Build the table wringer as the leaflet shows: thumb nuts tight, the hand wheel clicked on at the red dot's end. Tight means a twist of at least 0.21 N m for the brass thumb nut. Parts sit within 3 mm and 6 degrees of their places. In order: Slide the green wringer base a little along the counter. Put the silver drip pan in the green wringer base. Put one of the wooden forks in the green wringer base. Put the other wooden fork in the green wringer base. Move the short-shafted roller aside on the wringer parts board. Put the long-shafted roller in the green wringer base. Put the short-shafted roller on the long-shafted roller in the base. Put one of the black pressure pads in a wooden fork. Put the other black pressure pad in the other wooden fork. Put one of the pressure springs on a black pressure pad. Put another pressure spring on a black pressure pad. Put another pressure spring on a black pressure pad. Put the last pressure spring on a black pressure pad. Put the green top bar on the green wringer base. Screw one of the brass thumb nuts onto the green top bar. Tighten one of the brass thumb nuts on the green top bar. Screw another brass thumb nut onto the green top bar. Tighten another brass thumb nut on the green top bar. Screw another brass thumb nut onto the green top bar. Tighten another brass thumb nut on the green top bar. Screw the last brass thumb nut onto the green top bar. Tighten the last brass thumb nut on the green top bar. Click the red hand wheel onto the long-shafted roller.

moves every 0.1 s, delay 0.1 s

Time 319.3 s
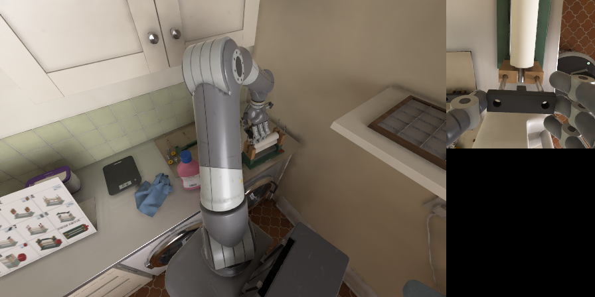C550 R540660409499600500551501414076t500450676i530542678m500549678r470542678e500540334 E451549

R500503500t500506500
R500502500
hold
Rm500490499r500499500
Rt500507499i500499500
R500500500
R500503500
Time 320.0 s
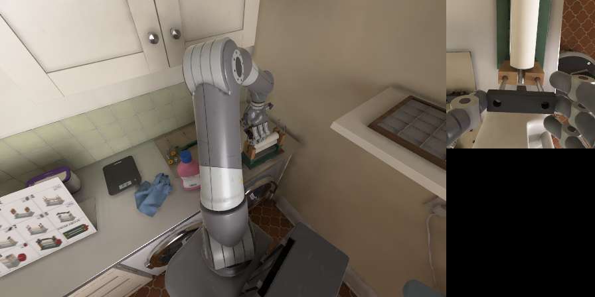C550 R540661410499600500551501414075t500450676i530541678m500549678r470541678e500541334 E451549

R500506499
R500507499500500501500t500505500i500501500r500501500
R500506500m500491500
R501504500
R500503500
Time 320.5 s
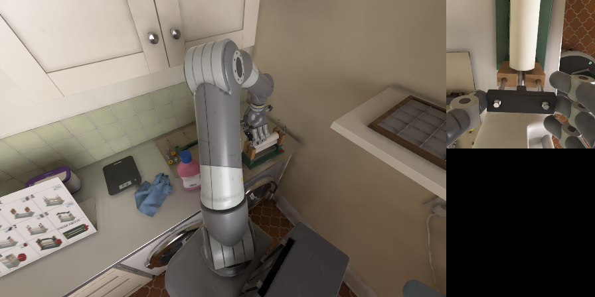C550 R541664409498600500551501414076t500450676i530542678m500549679r470542678e501542336 E451549

R499503500t500507499i500499500m500490499r500499500
R500503500t500508499m500489499
R500502500
hold
Rt500506500m500490499
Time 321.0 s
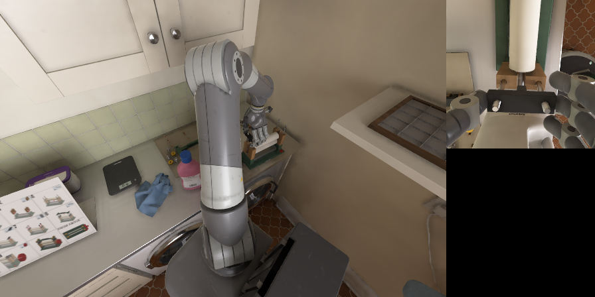C550 R541665409498600500551501414076t500450676i530541678m500549679r470541678e501542336 E451549

Rt500505500i500501500m500491499r500501500
R500500500
R500505500500500499500t500505500
R500510499t500506500
R500513500501501499500t500507499i500499500m500490499r500499500
R501514500t500509499m500488499
R500512499500500500500m500489499
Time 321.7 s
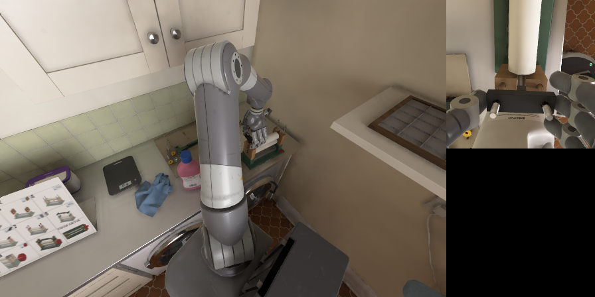C550 R541670410499600501550501414075t500450676i530541678m500549679r470542678e500544338 E451549

R500509499t500508499m500490499
R500506500t500506500
R500505500i500501500m500491499r500501500
R500504500t500505500e504500501
R500503500
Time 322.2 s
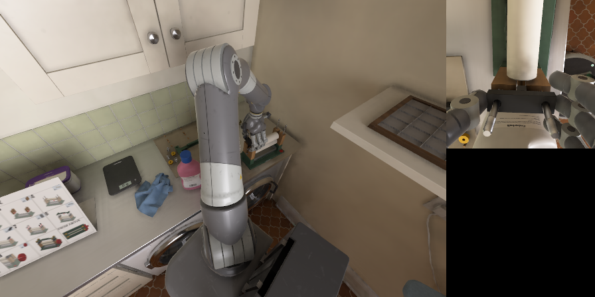C550 R541674409499600501550501414076t500450676i530541678m500549679r470541678e501545340 E451549

R500502500
R500501499t500506499m500490499
Rt500507499i500499500r500499500
hold
R500500500
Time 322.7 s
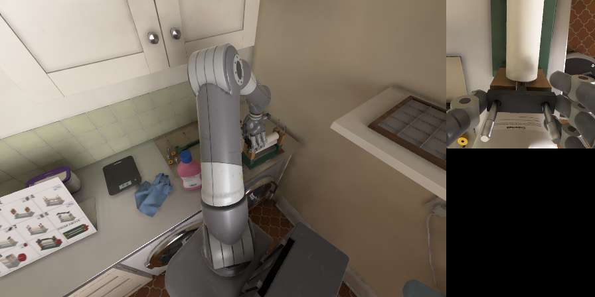C550 R541675409499600501550501414075t500450676i530541678m500549679r470542678e501545340 E451549

R500505500
R499509500t500506500i500501500r500501500
R500507500499499501500t500505500m500491499
R500502500
R500501500500500500500
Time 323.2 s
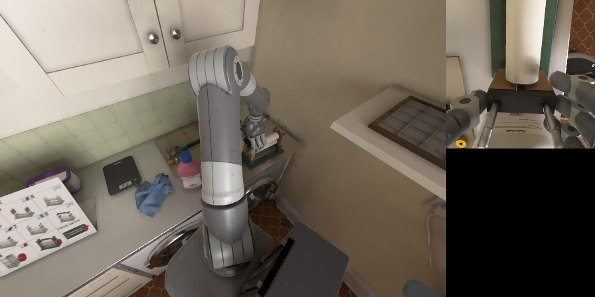C550 R541678409499600500551501414076t500450676i530542678m500549679r470542678e502547342 E451549

Rt500507499m500490499
Rt500505500i500499500m500493500r500499500
Rt500502500i500499500m500497500r500499500
Rt500499500i500501500m500501500r500501500
Rt500497500i500503500m500502500r500503500
Rt500496500i500505500m500503500r500505500
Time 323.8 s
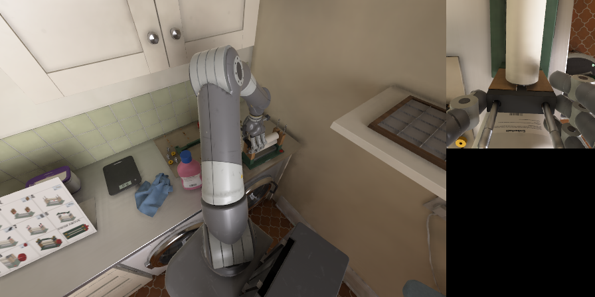C550 R541678409499600500551501414079t500449676i530542678m500550678r470542678e502547342 E451549

Rt500495500i500505500m500504500r500505500
Rt500494500i500512500m500507500r500512500
Rt500496500m500503500r500510500
hold
hold
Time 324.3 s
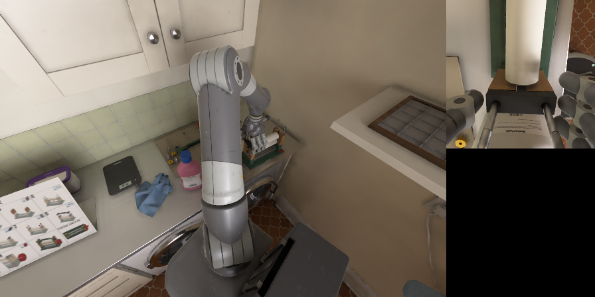C550 R541678409499600500551501414090t500443676i530555678m500556679r470554678e502547342 E451549

R500497500
R500488500
R500478500500498500500
R501477501500486500500
R501482502499472499500
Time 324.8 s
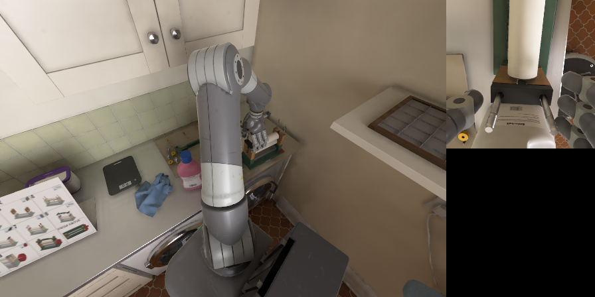C550 R541670410499600500559501419090t500443676i530555678m500556679r470555678e502543338 E451549

R502491504498465499500
R501497506499462499500
R501501508499461500500
R500502510500462500500
R497504513500462501500
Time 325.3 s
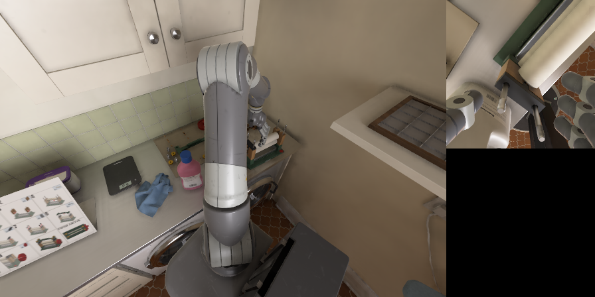C550 R541668413501600499598499478090t500443676i530555678m500556679r470555678e507543338 E451549

R493506516500462501500
R489508520500462501500
R485509523499462502500
R480509526499462502500
R476510528499462502500e507517517
